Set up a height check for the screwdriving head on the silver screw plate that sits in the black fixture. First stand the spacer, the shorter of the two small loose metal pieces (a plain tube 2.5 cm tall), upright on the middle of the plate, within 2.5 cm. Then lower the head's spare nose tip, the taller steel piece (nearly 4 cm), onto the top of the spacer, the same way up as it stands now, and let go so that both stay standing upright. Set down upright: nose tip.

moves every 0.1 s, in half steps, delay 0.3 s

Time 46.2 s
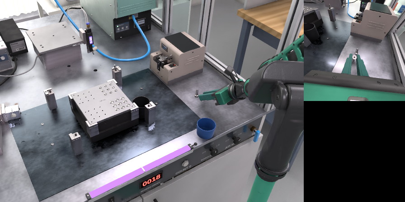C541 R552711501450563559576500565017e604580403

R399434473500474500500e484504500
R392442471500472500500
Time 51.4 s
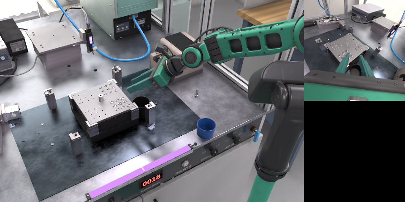C541 R484683481427563525533500594040e591582399

R611514534501528502500
R614518537503528500500
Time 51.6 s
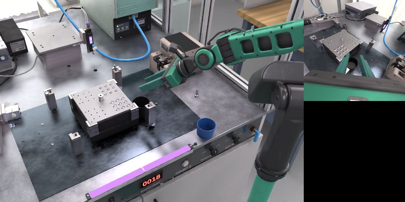C541 R497684485429563532542500591040e595579396

R612522538502528499500
R611526540500528500500
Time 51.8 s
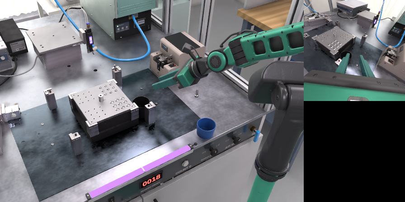C541 R508686489433563539551500586040e599576393

R609532541500528500500
R605538542503528500500e501518540
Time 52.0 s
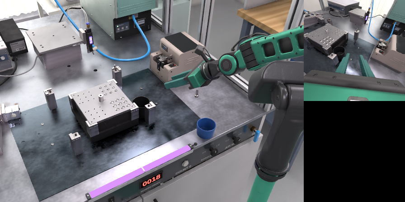C541 R520688493437562546559500581040e602575392

R595542539503526500500e496524547
R573538531500520500500
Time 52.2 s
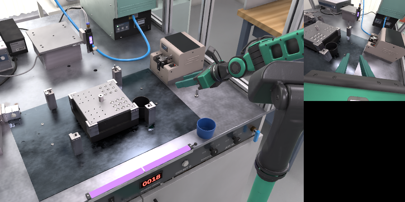C541 R532691497441562552566500575040e605574392

R551526523500514500500
R523514510
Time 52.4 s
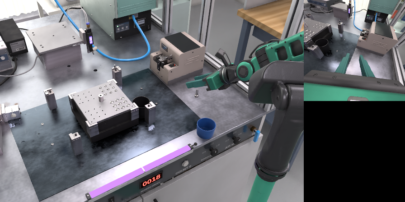C541 R542695502446561558573500568040e606575393

hold
hold
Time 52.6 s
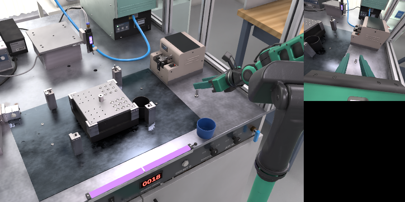C541 R549699505450561561577500563040e606576396

hold
R499496498500502500500
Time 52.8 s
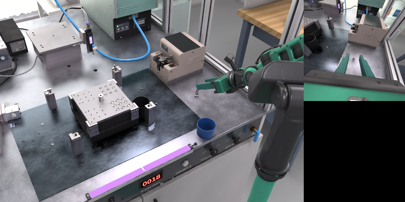C541 R551700506451561562579500562040e606576398

R497500500
R492512506
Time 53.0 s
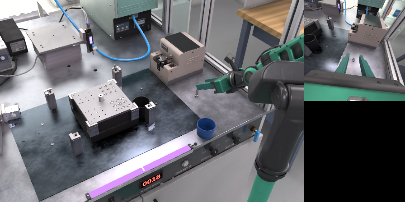C541 R551700506451561562579500562040e606576398

R487528513
R483546521
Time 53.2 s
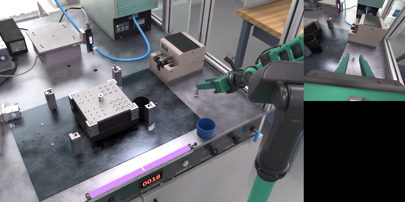C541 R551700506452561562579500561040e606576397

R482558522
R483552521
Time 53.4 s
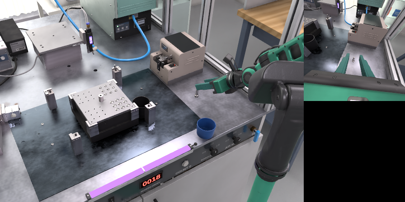C541 R550702507452561563579500561040e605577398

R487536513
R494516505
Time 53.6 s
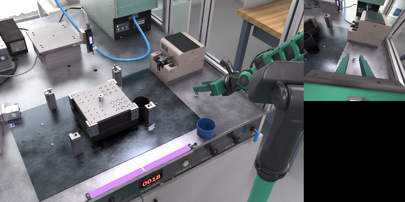C541 R549707509452561562579500561040e603580403

hold
hold
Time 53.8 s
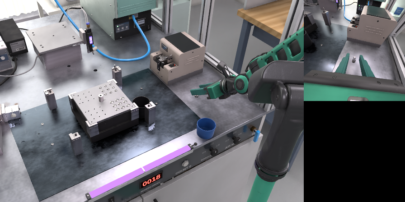C541 R547713511452561562579500561040e601584408

hold
R499498498500500500460
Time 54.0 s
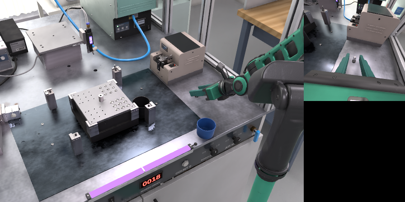C541 R547714512452561563579500561040e600585410

hold
hold
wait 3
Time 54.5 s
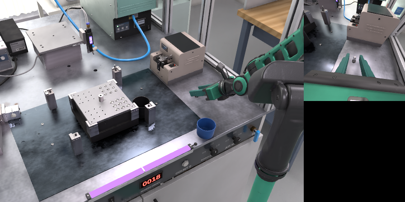C541 R547714512452561562579500561040e600585410

hold
hold
hold
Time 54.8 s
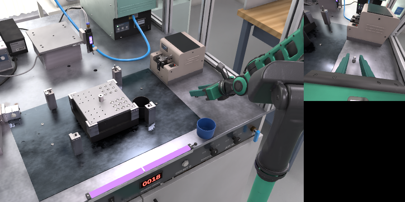C541 R547714512452561562579500561040e600585410

hold
R499494498
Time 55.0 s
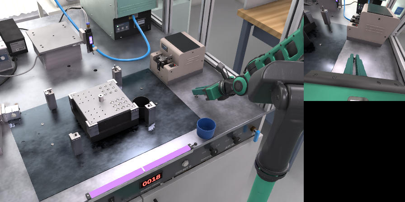C541 R547714512452561562579500561009e600585410

R498480497
R492464496
R474444490502494499500
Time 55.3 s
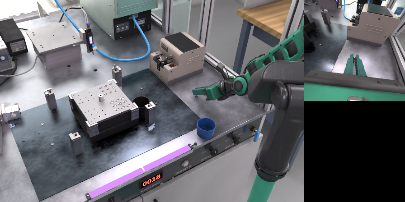C541 R547714512452561562579500561009e600585410

R454432483500488497500e498488481
R434424475499478498500
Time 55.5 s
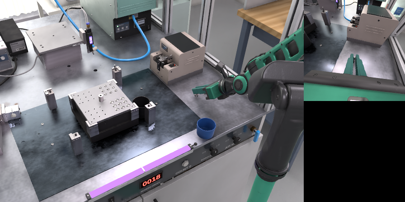C541 R546712512452561562579500561009e600585409

R422422470500470500500
R418422468498464501500
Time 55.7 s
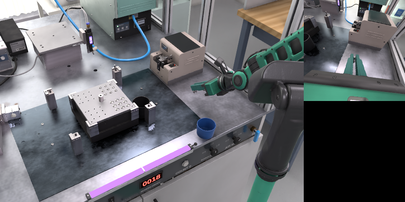C541 R543706511450561561577499563009e601582406

R413424464498462501500
R410430464500460500500
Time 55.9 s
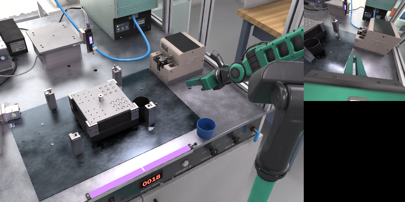C541 R536699509446562557572499569009e601580402

R406438462501460502500
R402450460500460503500
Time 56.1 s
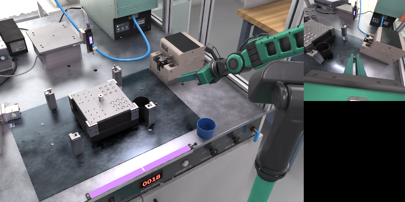C541 R528691505439562549563500578009e603578399

R402458460498462501500
R395466458500466500500e466536547
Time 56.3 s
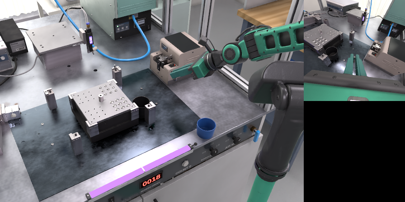C541 R519684502433562540551499586009e603578399

R394474459500472500500e458538544
R391482459501482502500
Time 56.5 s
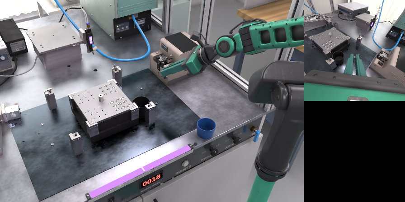C541 R509679498428562531539500592009e603579400

R395490464
R390496462
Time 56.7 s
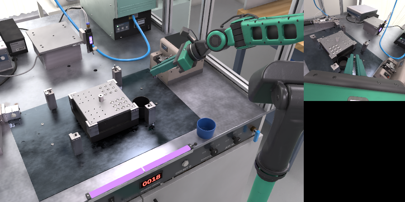C541 R498676494425562522528500596009e600581403

R396500465500500500500
R393502462
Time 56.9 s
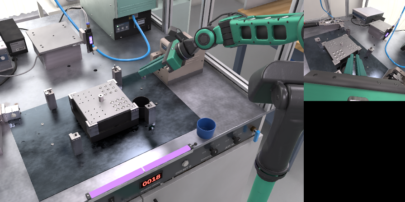C541 R487675490424562518523500597009e595583404

R397506464e441538516
R404518466
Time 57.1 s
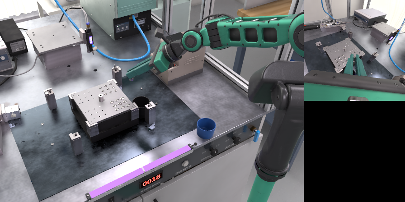C541 R477675487423562518523500597009e591585404

R419530472
R451534483
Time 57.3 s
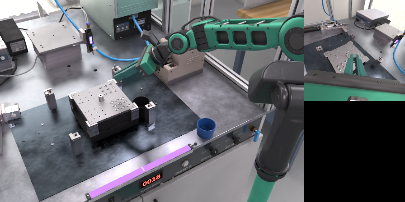C541 R466675483424562517522500598009e586587404

R472532487
R492518496
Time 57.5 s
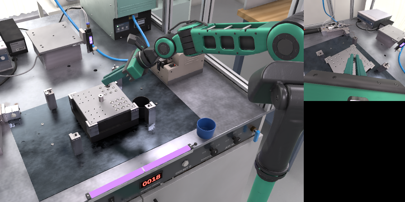C541 R456678480424562517522500597009e580590404

hold
R500498497
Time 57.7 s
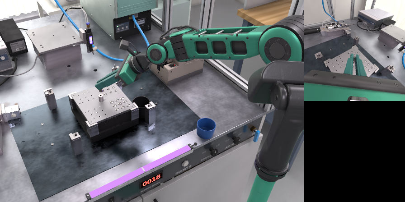C541 R452682478424562518522500597009e576592405

hold
hold
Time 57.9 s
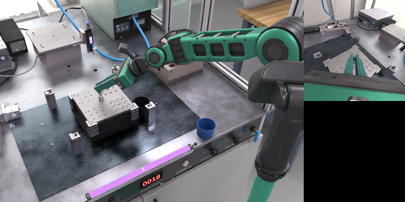C541 R451683478423562518523500597009e575593405

hold
R500500497501500502500
R502504496
R502508493501500502500
R502510493
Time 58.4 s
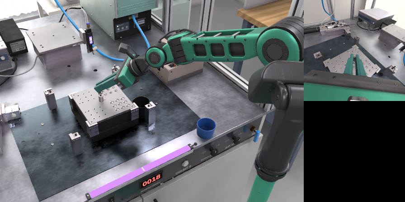C541 R451683478423562518523500597009e575593405

R502510496
R499510498
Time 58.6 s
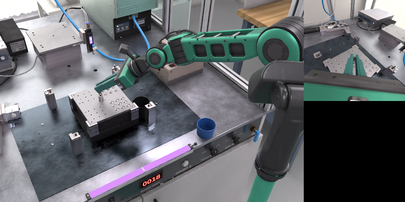C541 R451684478423561518523500597009e575593405

R500498497
hold
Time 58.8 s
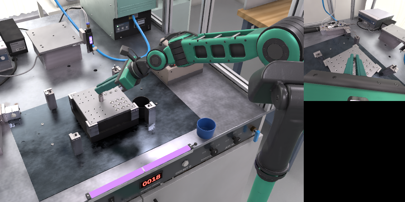C541 R451685478423561518522500597009e575593405

R499498498
hold
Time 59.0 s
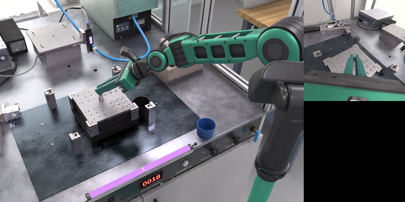C541 R452685478423561518522500597009e575594405

hold
hold
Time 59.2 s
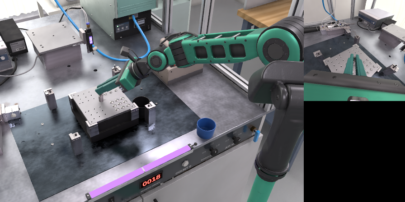C541 R452685478423561518523500597009e575593405

R500498497500500500531
R499498498
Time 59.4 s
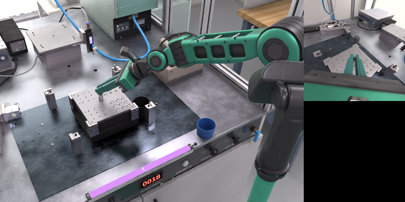C541 R452685478423561518522500597009e575593405

hold
hold
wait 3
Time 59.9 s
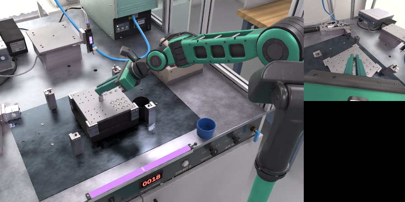C541 R451685478423561518522500597018e575594405

R505492496
R513480494
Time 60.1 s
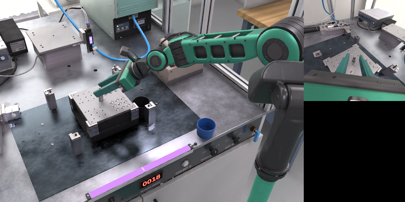C541 R451685478423561518522500597040e575594405

R528462490
R540446486
R546438487
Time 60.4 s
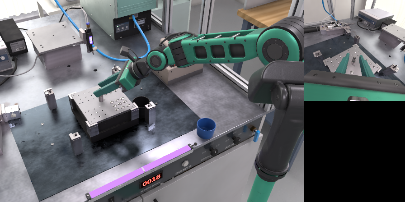C541 R452685478423561518522500597040e575593405

R547436485
R540446486
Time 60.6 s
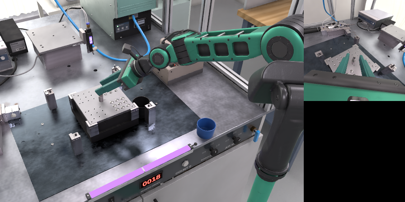C541 R454682477423561518523500597040e578591404

R530458489
R515476493
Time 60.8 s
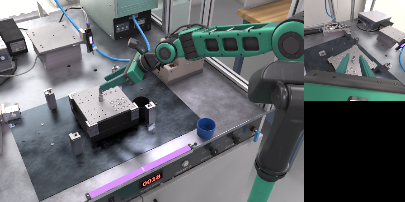C541 R459675476423561518523500597040e582586401

hold
hold
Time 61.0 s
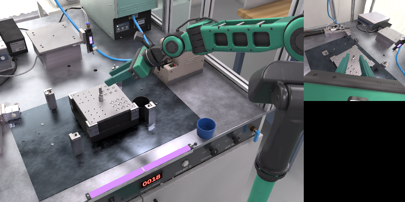C541 R464669475423561518523500597040e587583398

hold
hold
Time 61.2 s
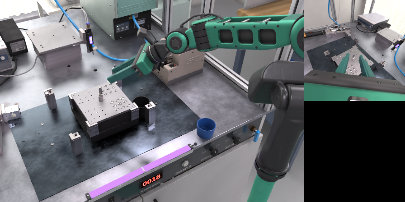C541 R466666474423561518523500597040e588581396

hold
R499500498
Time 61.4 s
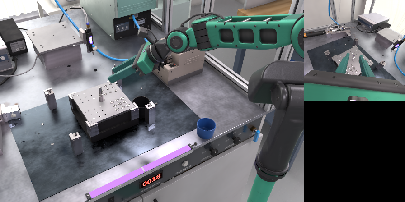C541 R466666474423561518522500597040e589581396

hold
hold
R500498497
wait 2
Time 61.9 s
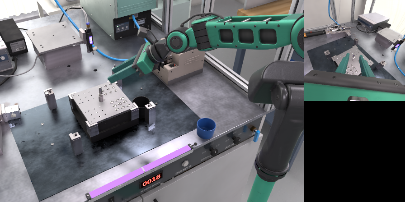C541 R466667474423561518522500597040e588581397

hold
hold
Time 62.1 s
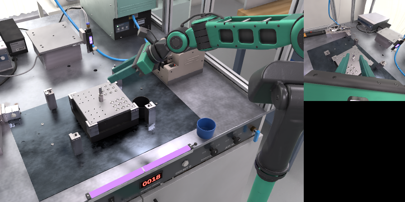C541 R466667474423561518522500597040e588581397

hold
hold
